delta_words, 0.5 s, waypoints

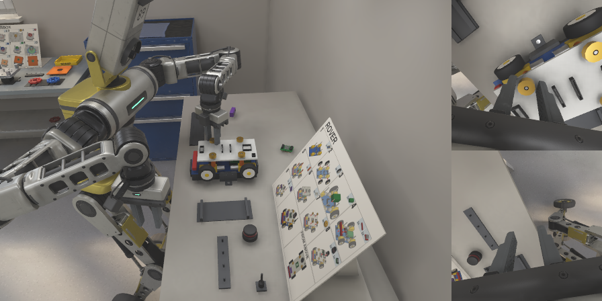R -192 570 509, 0 100 -1, -99 0 16, 32. L -64 647 952, 0 100 0, 74 0 -67, 31. Base. Camera 753, -2 59 81, 100 3 0

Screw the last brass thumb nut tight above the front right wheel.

R right 0 L right 0 ccw 64 B500500500
